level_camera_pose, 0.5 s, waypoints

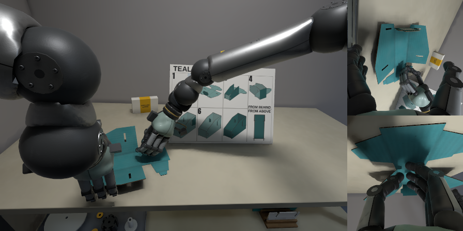R -78 377 404, -55 82 -19, 34 1 -94, 3, tips 0 -11 145, 23 9 147, 0 10 147, -23 10 147. L -163 301 281, -21 76 62, -24 -65 72, 126, tips 0 87 137, 23 -86 139, 0 -86 139, -23 -86 139. Base. Camera 409, 3 52 86, 100 -6 0
R481594351445582481534501406003t500500500i500500500m500500500r500500500 L459575320479576562476435572126t500500500i500500500m500500500r500500500 B500500500

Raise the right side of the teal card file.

R481597351446582481534501406003i500510504 L458575320477570567477429566126r500500499
